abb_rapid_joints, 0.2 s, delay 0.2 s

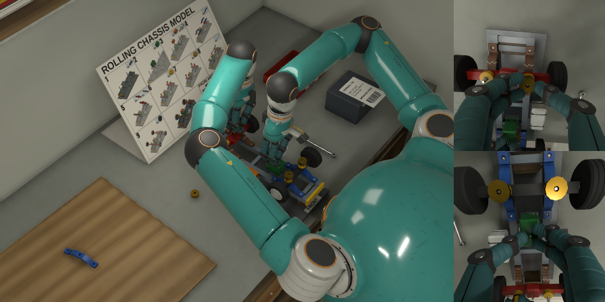R joints 118 53 -71 118 104 -91 -2, 390 -53 110, 1 0 -100, -8 100 0, 4, tips 0 -11 145, 12 11 147, -12 10 146. L joints 125 24 -77 65 -79 93 -17, 532 -73 117, 0 0 -100, 10 -100 0, 11, tips 0 14 144, 12 -15 147, -12 -12 145. Torso joints 405. Base. Camera -258 808 1315, 46 -49 -74, -73 -68 -1
T_ROB_R: MoveAbsJ [118.2,53.1,-71.4,118.5,103.7,-90.8,-2.5], vmax, fine, tool0;
T_ROB_R: g_MoveTo 4.2;
T_ROB_R: Set_thumb [0.0,-10.8,145.4];
T_ROB_R: Set_index [11.5,10.6,146.6];
T_ROB_R: Set_middle [-11.5,10.4,146.4];
T_ROB_L: MoveAbsJ [124.8,24.5,-77.4,64.8,-78.7,93.4,-16.6], vmax, fine, tool0;
T_ROB_L: g_MoveTo 10.6;
T_ROB_L: Set_thumb [0.0,14.2,144.5];
T_ROB_L: Set_index [11.5,-14.5,146.5];
T_ROB_L: Set_middle [-11.5,-12.4,145.4];
Set_torso [405.1];
Set_base [0.0,0.0,0.0];

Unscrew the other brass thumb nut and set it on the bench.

T_ROB_R: MoveAbsJ [117.1,53.0,-72.2,118.9,102.6,-90.0,-2.5], vmax, fine, tool0;
T_ROB_R: g_MoveTo 12.3;
T_ROB_R: Set_thumb [0.0,-16.1,148.0];
T_ROB_R: Set_index [11.5,15.7,148.7];
T_ROB_R: Set_middle [-11.5,10.4,146.7];
T_ROB_L: MoveAbsJ [126.1,24.7,-79.8,63.7,-76.7,92.0,34.2], vmax, fine, tool0;
T_ROB_L: g_MoveTo 0.5;
T_ROB_L: Set_thumb [0.0,-13.8,128.3];
T_ROB_L: Set_index [11.5,10.0,134.6];
T_ROB_L: Set_middle [-11.5,7.2,136.0];
Set_base [-0.1,0.1,0.0];
